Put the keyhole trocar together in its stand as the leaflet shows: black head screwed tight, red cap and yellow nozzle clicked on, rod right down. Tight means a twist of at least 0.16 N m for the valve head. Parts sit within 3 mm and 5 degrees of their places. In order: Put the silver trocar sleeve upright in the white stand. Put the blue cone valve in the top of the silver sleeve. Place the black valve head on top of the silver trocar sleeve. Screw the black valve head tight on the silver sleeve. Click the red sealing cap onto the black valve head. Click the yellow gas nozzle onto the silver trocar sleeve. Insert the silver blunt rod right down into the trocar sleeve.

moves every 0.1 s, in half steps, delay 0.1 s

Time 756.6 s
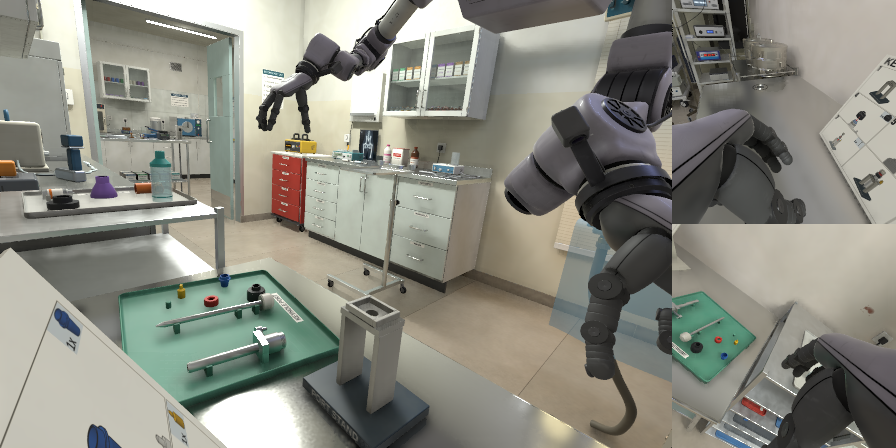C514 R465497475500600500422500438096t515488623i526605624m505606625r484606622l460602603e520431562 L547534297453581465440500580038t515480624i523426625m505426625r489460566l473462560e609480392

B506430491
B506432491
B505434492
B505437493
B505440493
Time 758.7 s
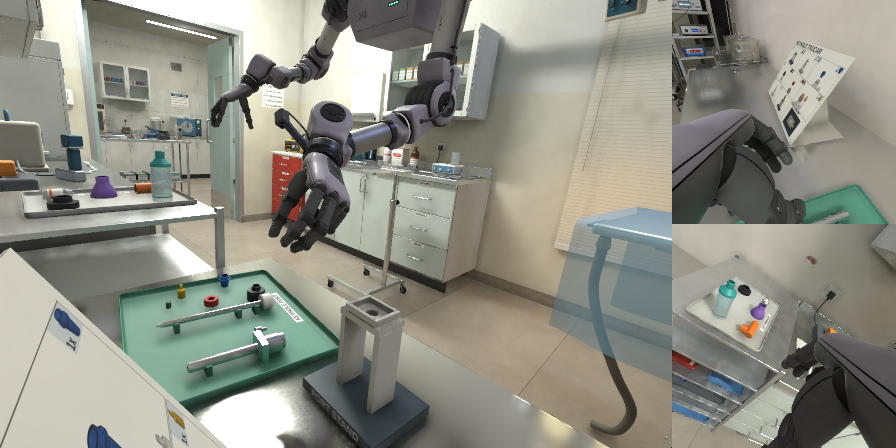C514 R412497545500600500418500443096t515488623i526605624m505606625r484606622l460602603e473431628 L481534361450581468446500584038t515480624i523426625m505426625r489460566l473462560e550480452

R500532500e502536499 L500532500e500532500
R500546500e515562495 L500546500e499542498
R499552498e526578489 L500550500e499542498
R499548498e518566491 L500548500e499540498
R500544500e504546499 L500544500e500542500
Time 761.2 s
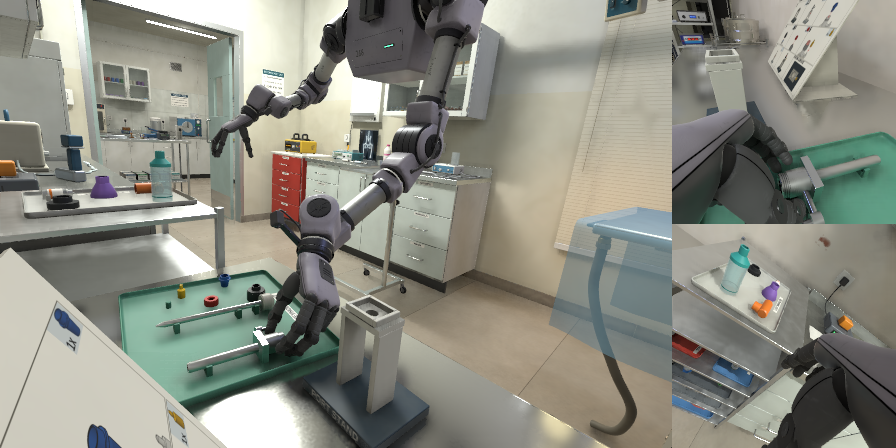C514 R412521545500600500418500443096t515488623i526605624m505606625r484606622l460602603e473455628 L480575362451581468445500584038t515480624i523426625m505426625r489460566l473462560e544503447

hold
hold
Lt500497500i500503500m500503500
L500498500t500496500i500505500m500504500
Lt500496500i500505500m500504500
Lt500496500i500505500m500504500
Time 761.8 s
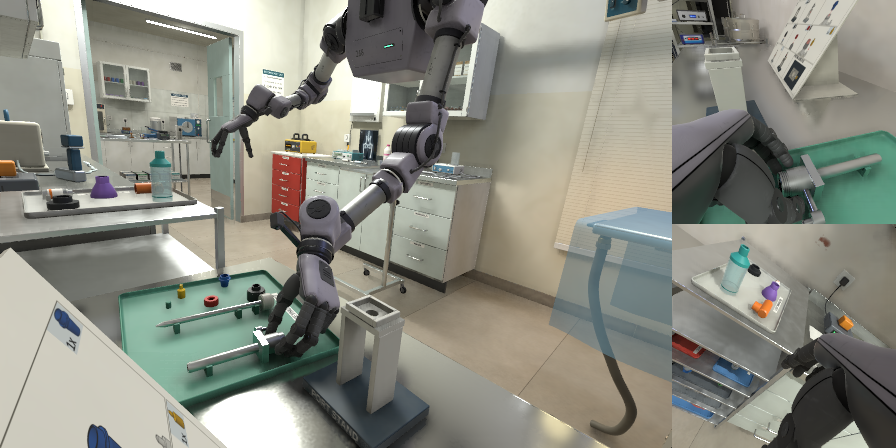C514 R412521545500600500418500443096t515488623i526605624m505606625r484606622l460602603e473455628 L480575362451581468445500584032t515477624i523430625m505429625r489460566l473462560e544503447

Lt500497500i500505500m500504500
Lt500497500i500505500m500504500
Lt500496500i500501500m500504500
Lt500501500m500504500
Lm500504500
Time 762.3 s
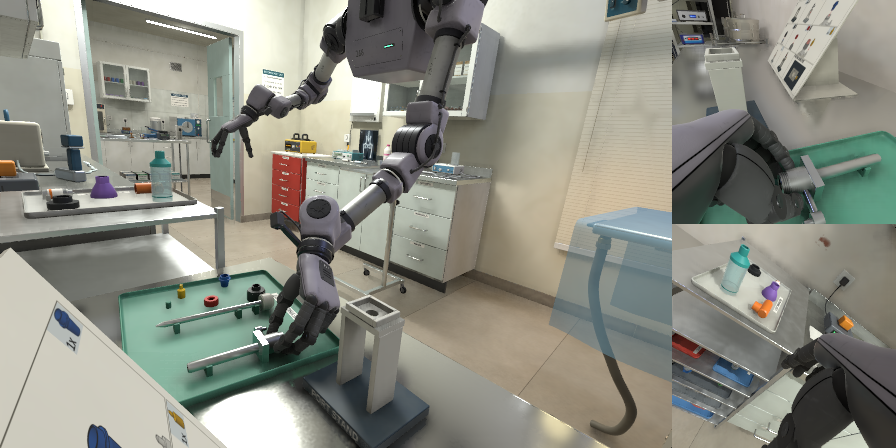C514 R412521545500600500418500443096t515488623i526605624m505606625r484606622l460602603e473455628 L480575362451581468445500584024t515474624i522434626m505435625r489460566l473462560e544503447

Lt500492498i500505499m500502499r500500499l500500499
Lt502475492i499513496m500508496r500500497l500500497
Lt504463485i498519494m500514493
Lt505461483i498521492m500517492r500500497l500500497
L500496500i498522492m500518491r500500497
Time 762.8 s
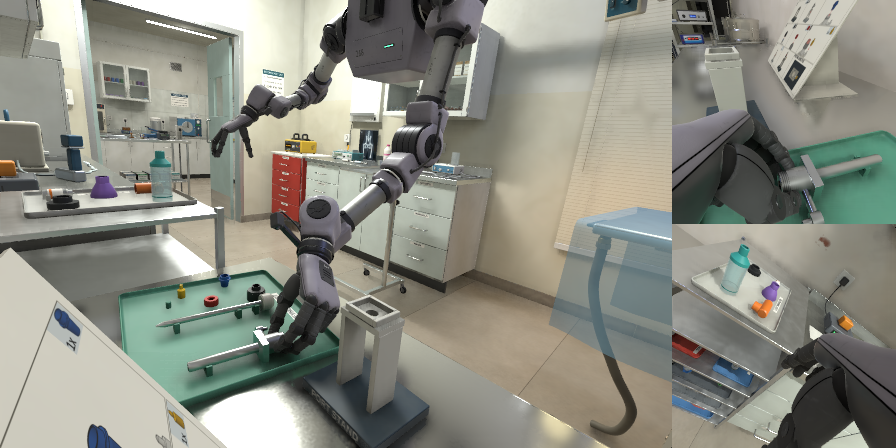C514 R412521545500600500418500443096t515488623i526605624m505606625r484606622l460602603e473455628 L480575362451581468445500584020t514471624i522435626m505437625r489460564l473462557e544503447

L500488500r500500497l500500498
L498476501r500500497l500500498
L498462501r500499497l500500498
L500454500
L500452500m500517492r500499498l500499498
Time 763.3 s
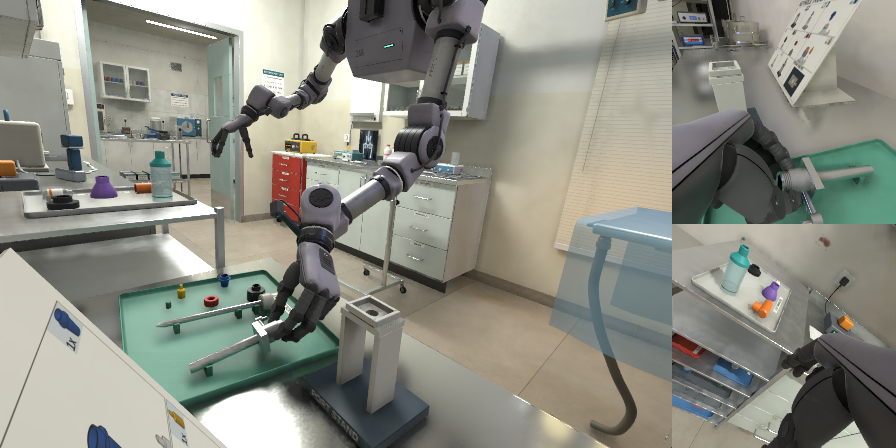C514 R412521545500600500418500443096t515488623i526605624m505606625r484606622l460602603e473455628 L480567362451581468445500584019t514471624i522436625m505437624r488459558l473462554e547503450

L500464500
L499482498t506463482r500499498l500499498
hold
hold
Lt506463483r500499499l500499499
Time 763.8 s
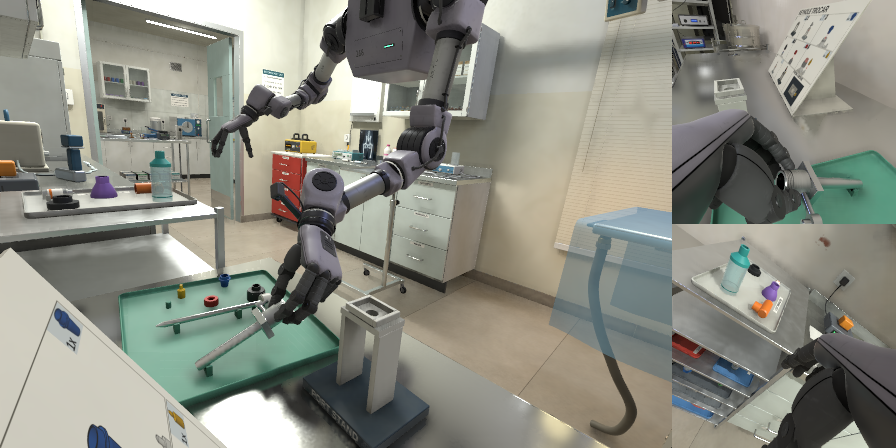C514 R412521545500600500418500443096t515488623i526605624m505606625r484606622l460602603e473455628 L480563362451581468445500584018t514470624i522436625m505437624r488458556l473461551e548504451

L503492497499508498500
L511478490498520494500
L520466484493534488500
L525454482491548480500
L525450482488556479500
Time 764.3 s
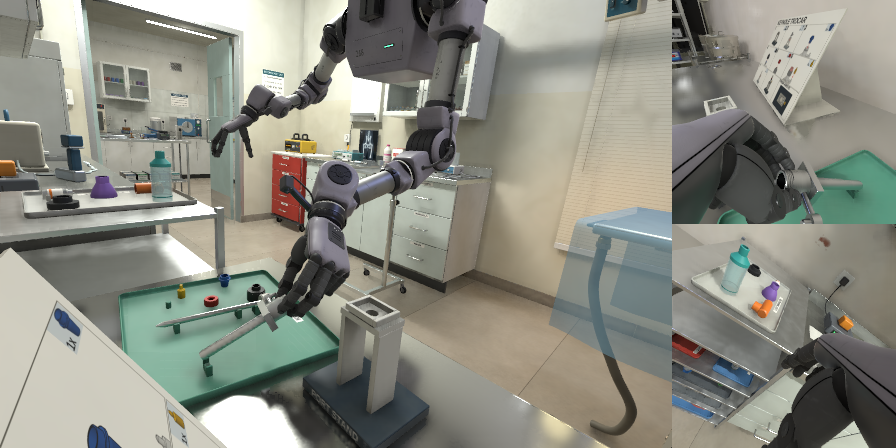C514 R412521545500600500418500443096t515488623i526605624m505606625r484606622l460602603e473455628 L483557360451584475462506592018t515470624i522436625m505437624r488457555l472460551e553504450

L521450482485558478500
L517454483485558476500
L514458486485558476500
L514460486483558476500
L515458488481558477500
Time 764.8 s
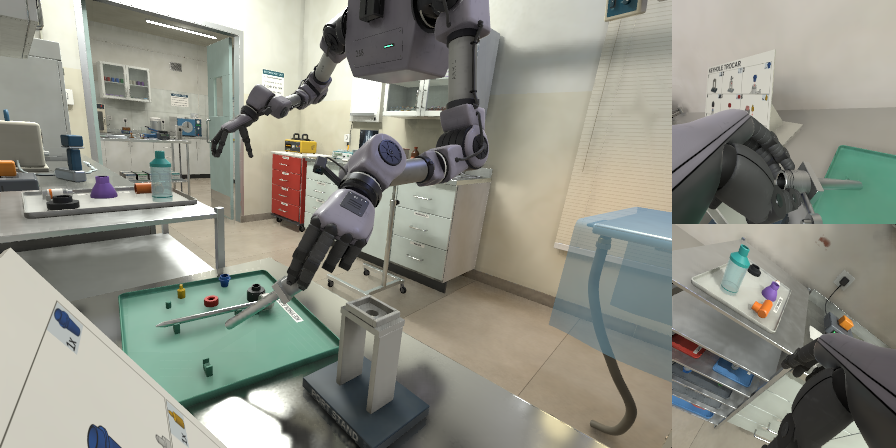C514 R412521545500600500418500443096t515488623i526605624m505606625r484606622l460602603e473455628 L489545356460591487518521596018t515470624i522436625m505437624r488457555l472460551e569503444

L515460488481558477500
L513460489479560478500
L513462489480558480500
L514464491480556482500
L516464490479558482500
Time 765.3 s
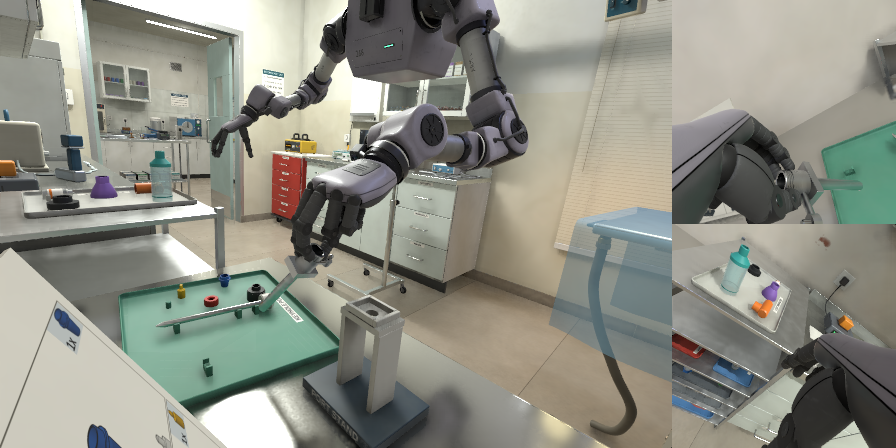C514 R412521545500600500418500443096t515488623i526605624m505606625r484606622l460602603e473455628 L493534353474596487573528562018t515470624i522436625m505437624r488457555l472460551e585495427

L517464487477558483500
L517464487475558484500
L517464489476558486500
L519464489476558487500
L520464486476558487500
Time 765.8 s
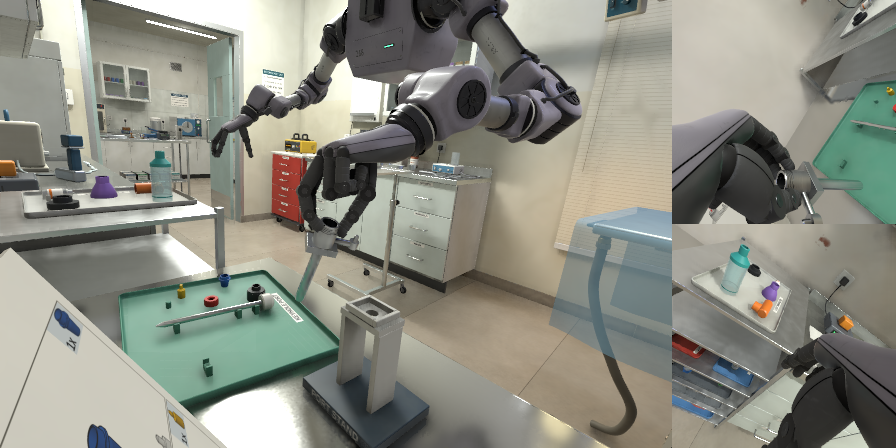C514 R412521545500600500418500443096t515488623i526605624m505606625r484606622l460602603e473455628 L497525350478595478596525514018t515470624i522436625m505437624r488457555l472460551e594483414

L524464485476560487500
L526464484477560489500
L527464481478560491500
L530464478478558493500
L537470474479556495500
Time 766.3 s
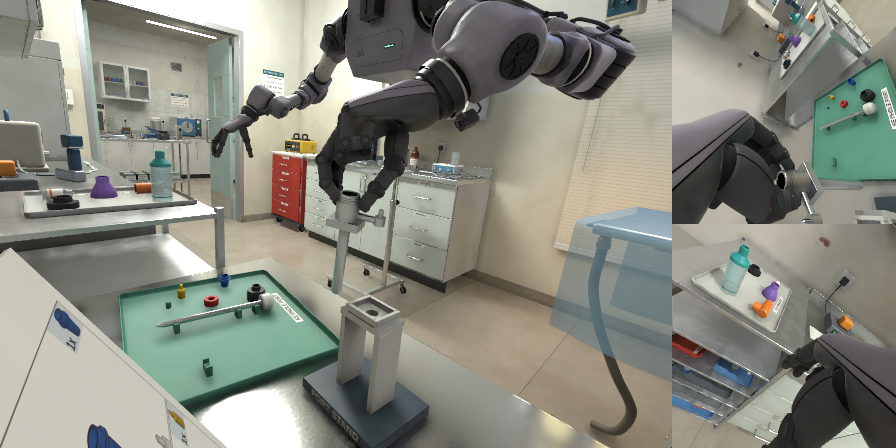C514 R412521545500600500418500443096t515488623i526605624m505606625r484606622l460602603e473455628 L504515346471591469587511451018t515470624i522436625m505437625r488457555l472460551e599461397

L543482472482552496500
L540494475486544497500
L531504480490532497500
L519508487495518498500
L509504495497508499500
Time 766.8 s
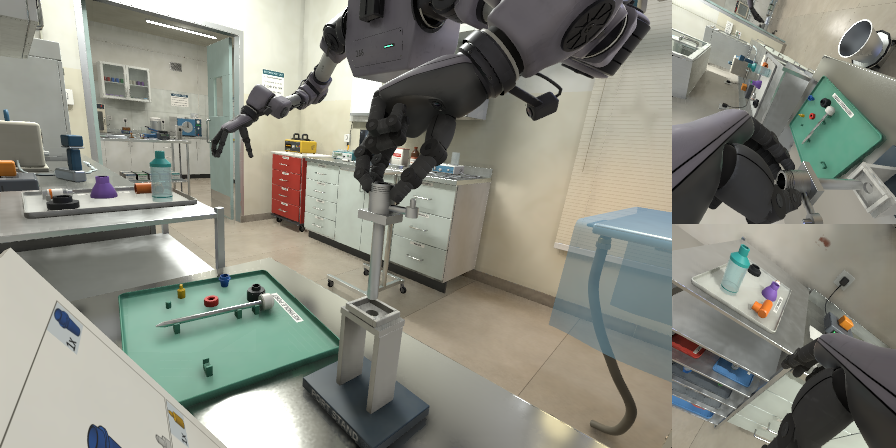C514 R412521545500600500418500443096t515488623i526605624m505606625r484606622l460602603e473455628 L512513340462587470565502424018t515470624i522436625m505437625r488457555l472460551e597457394

hold
hold
hold
L499500498
L499502498
L499506498502502499500
